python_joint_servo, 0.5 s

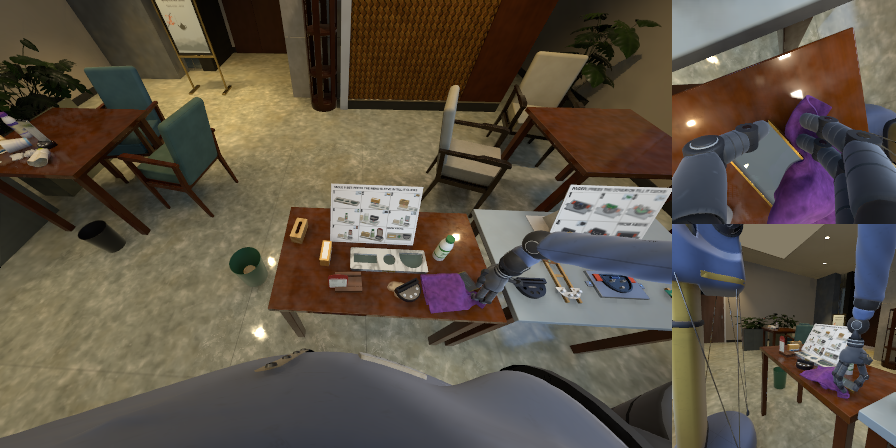R joints 72 70 -120 98 -45 -12 -43, 524 -590 787, -2 0 -100, -93 37 2, 37, tips 0 -31 176, 15 30 178, -15 28 178. Torso joints 936. Base. Camera 128 -4 1743, 60 5 -80, 8 -100 -1
arm.servo_j([1.261, 1.216, -2.097, 1.709, -0.785, -0.206, -0.756])
arm.gripper.move(0.037)
arm.move_thumb(0.000, -0.031, 0.176)
arm.move_index(0.015, 0.030, 0.178)
arm.move_middle(-0.015, 0.028, 0.178)
torso.move(0.936)
base.move(0.000, 0.000, 0.000)

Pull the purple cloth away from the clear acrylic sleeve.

arm.servo_j([1.258, 1.212, -2.097, 1.702, -0.784, -0.202, -0.754])
arm.gripper.move(0.043)
arm.move_thumb(0.000, -0.036, 0.178)
arm.move_index(0.015, 0.032, 0.179)
arm.move_middle(-0.015, 0.027, 0.178)
